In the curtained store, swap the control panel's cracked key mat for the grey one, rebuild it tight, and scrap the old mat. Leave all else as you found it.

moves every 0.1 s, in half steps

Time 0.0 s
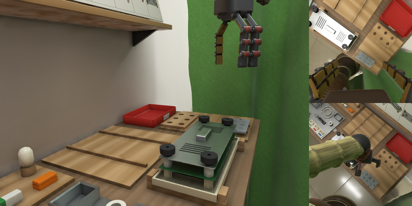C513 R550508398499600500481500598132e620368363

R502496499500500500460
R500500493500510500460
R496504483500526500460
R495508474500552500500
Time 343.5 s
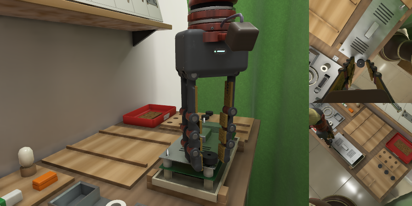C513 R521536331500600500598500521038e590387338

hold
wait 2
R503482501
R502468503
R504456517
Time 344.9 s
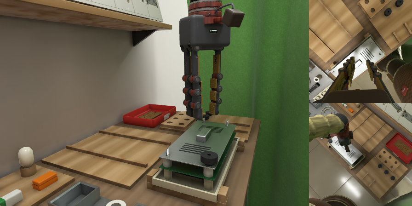C513 R526526368500600499589500545038e597381355

R518498617501460502500
R518496617503458501500
R518498617502458499500
R517498615503460501500
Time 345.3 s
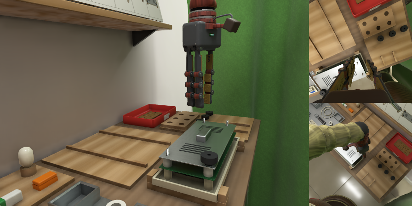C513 R530526392500600499573501569038e598382366

R518502612503462501500
R518514605503466501500
R516534595502472499500
R513558568502478499500
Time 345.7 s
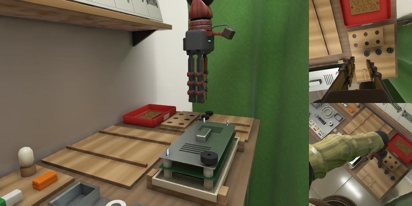C513 R533530414500600499554501584038e597387378

R507568541503482501500
R505558516503488501500
R504536502503494501500
R501514497
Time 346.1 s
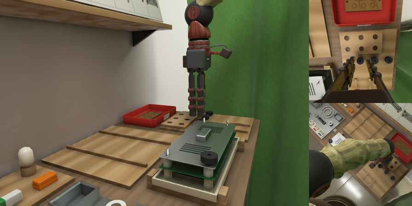C513 R534542420501600499546500589038e593394384

R501502497
hold
hold
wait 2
R502496496
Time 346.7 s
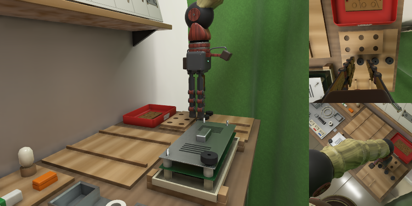C513 R534543420500600500546500589038e592395384

hold
hold
hold
R505510497
R508522495
